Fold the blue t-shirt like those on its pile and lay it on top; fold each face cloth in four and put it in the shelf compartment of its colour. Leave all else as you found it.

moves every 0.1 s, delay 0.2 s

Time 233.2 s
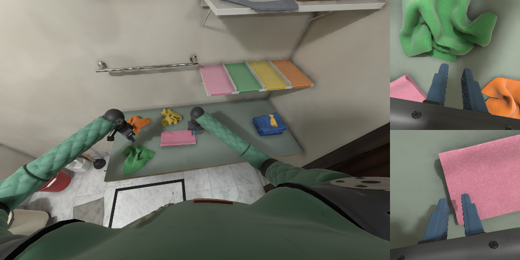C555 R499701382492600498401491490019e601665303 L401679355500600501419500559021e331623249 E491554

R498500500 L493500482501516500500
R499500501500500501500 L494500481501517500500
R499501501 L494501480500518500500
R499501501 L494502480500517500500
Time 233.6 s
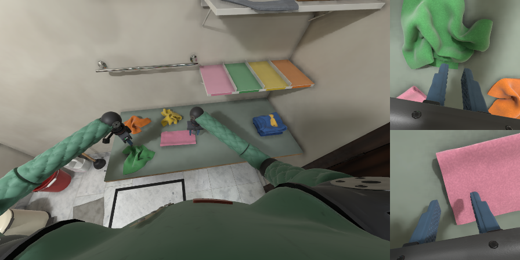C555 R499702382492600498401491490043e600665304 L399680350501600501430500571021e327619245 E491554

R499502501 L494502481500517500500
R499502501 L494503481500517500500
R499502500501500501500 L495503482501517500500
R500502500 L496503482501517500500
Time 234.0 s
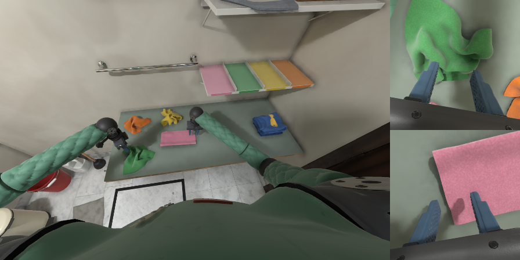C555 R498703383491600498401491490043e599666304 L395681341501600501453499588047e322611238 E491554

R501502499 L496503481500517500500
R500503499 L496504480500517500500
R500503499 L497504481501517500500
R501503499 L497504482501517500500
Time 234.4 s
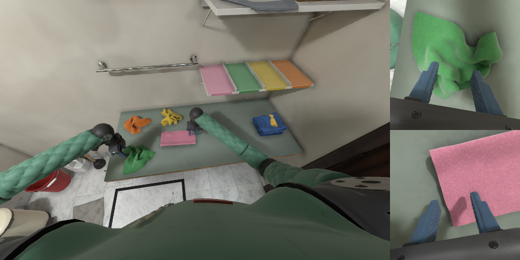C555 R497704383490599499401490490043e599666303 L393683334501600502476499597047e318605233 E491554

R501503499 L498505482501517500500
R501504499 L499506481501517500500
R500505500 L500506482502517500500
R501506501 L499507483502517500500
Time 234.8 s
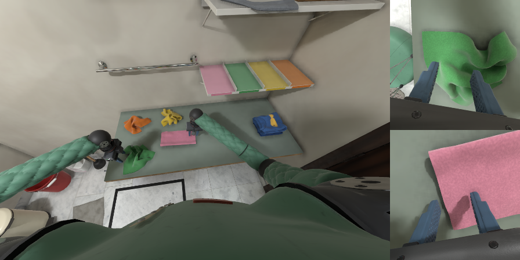C555 R497706383490599499401490490043e599666303 L392686326502600503501497600047e316599228 E491554

R501506501 L500508483502517500500
R501506500500500501500 L500508484502516500500
R501505499 L500506486502514500500
R501504499 L500505489501511499500
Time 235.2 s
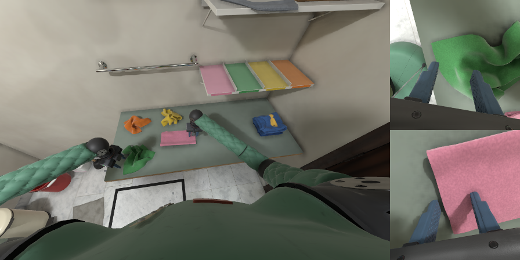C555 R497709384490600499401490490043e599666303 L391689320503600505522495597047e314595225 E491554

R501503499 L501504492501508499500
L501502495
hold
hold
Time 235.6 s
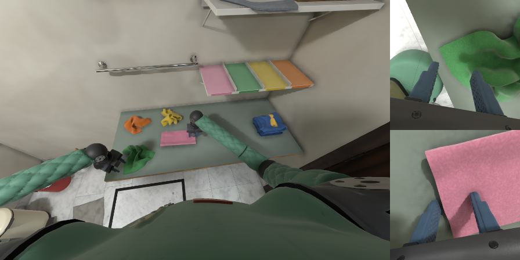C555 R497710384489599499401489490043e599667302 L391692316505600506538492592047e313592223 E491554

hold
R501502499500500500492
hold
hold
R502502499500500499492
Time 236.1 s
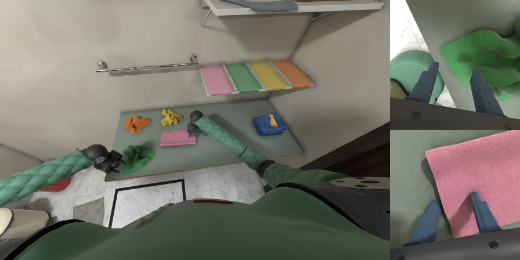C555 R497710384489599499401489490036e599667302 L391692316505600506539492592047e313592223 E491554

hold
R502502499500500499492
hold
R503503499500500499492
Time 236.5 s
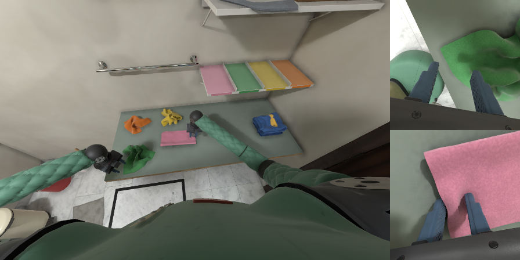C555 R497710384489599499401489490023e599667303 L391692316505600506539492592047e313592223 E491554

hold
R502503499500500499492
hold
R503503500500500499494
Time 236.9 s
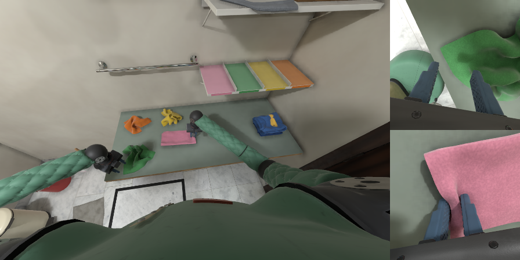C555 R497710384489599499401489489014e599667303 L391692316505600506539492592047e313592223 E491554

hold
hold
R502494500500500502500e502498503
R501484500499500505495
R498472500499501505500
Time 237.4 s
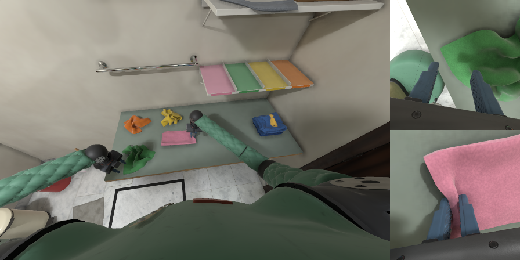C555 R497710384489599498401489489013e599667303 L391692316505600506539492592047e313592223 E491554

R493466498500501502497
R487464498501500499500
R481469497501500496500
R476474497501500494500
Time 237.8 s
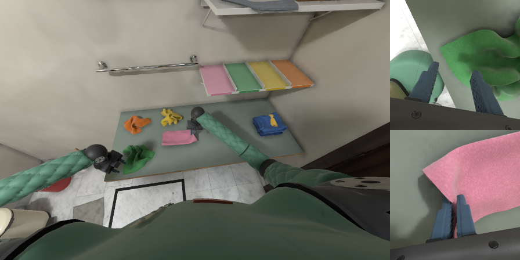C555 R494699383484599498402484490007e598665305 L391692315505600506539492592047e313592222 E491554

R473477496501500493497
R474482496501500493500
R475486496500500493500
R480491497500500494500
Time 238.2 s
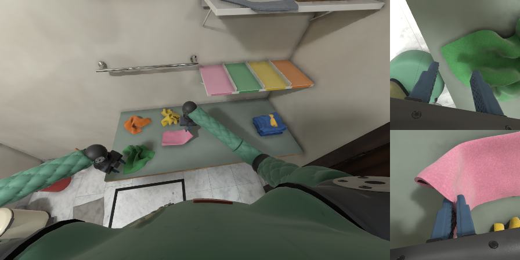C555 R486690382491600499401491490006e591665311 L391692316505600506539492592047e313592222 E491554

R485494498
R493497499501500498500
R498498499
R501498499
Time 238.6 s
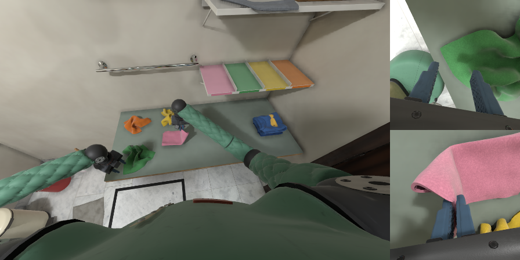C555 R477686381499600499401499490006e581663316 L392692315505600506539492592047e314592222 E491554

hold
hold
hold
R493499499500500498500
R484499498500500495500
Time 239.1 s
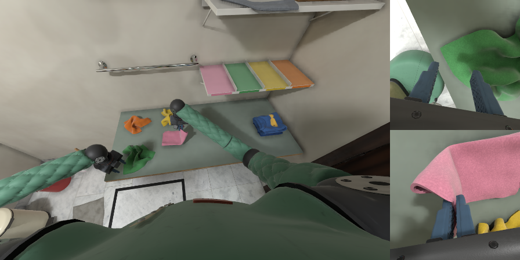C555 R476685381500600500401500490006e580663316 L391692315505600506539492592047e313592222 E491554

R475499496501500493500
R470499495501500492500e470487523
R468502495501500492500e475478534
R471505497501500492500e478472538
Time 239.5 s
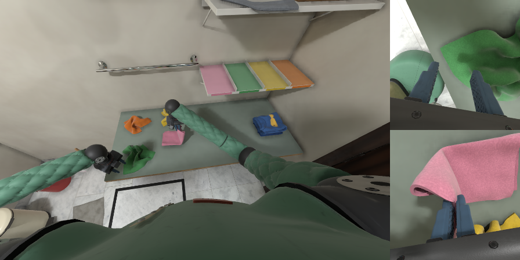C555 R470686381505600500401505490006e573662319 L391692315505600506539492592047e313592222 E491554

R472510497501500492500e476471536
R472513497501500492500e473471534
R475518497500500492500e470476526
R478520497500500492500e466485514
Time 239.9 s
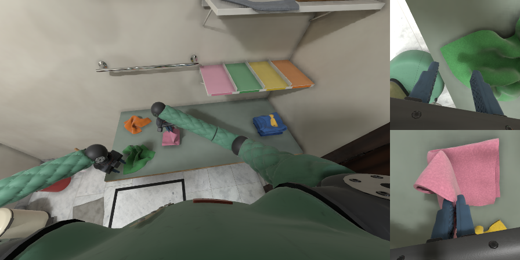C555 R457689379517598502402517490006e565653332 L392692315505600506539492592047e314592222 E491554

R483521497501500493500e467494503
R487521496501500494500e471498499
R493517498501500495500
R495513498501499496500
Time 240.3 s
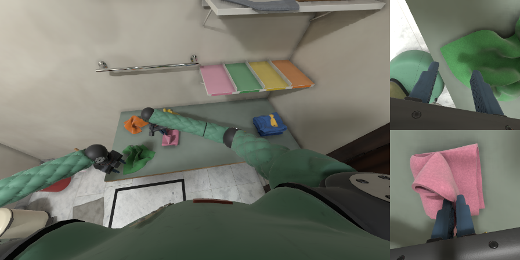C555 R447699378530595503405530490006e551646338 L392692315505600506539492592047e314592222 E491554

R499506499
R500502499500500499500
hold
hold
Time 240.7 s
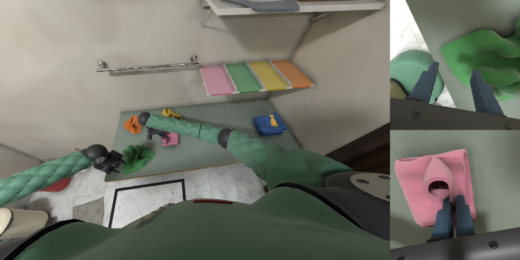C555 R445703378534594504407534490005e548646338 L392692315505600506539492592047e314592222 E491554

hold
hold
R503498500501500501516
R504498500502500501500
hold
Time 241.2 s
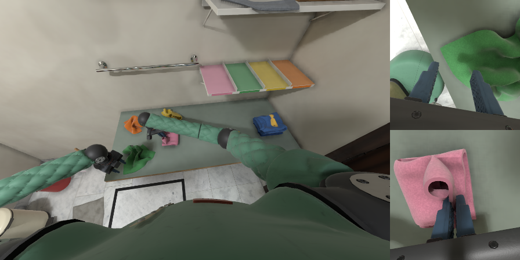C555 R445703378534594504406534490005e548646338 L392692315505600506539492592047e314592222 E491554

hold
hold
hold
hold
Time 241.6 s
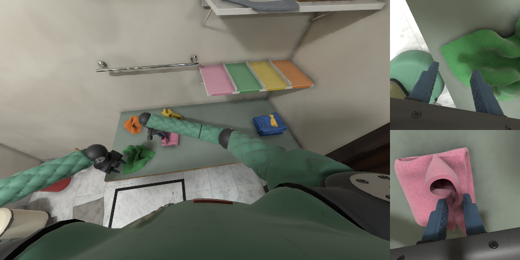C555 R446703378533594505406534491022e549646338 L392692315505600506539492592047e314592222 E491554

hold
hold
hold
R494495498
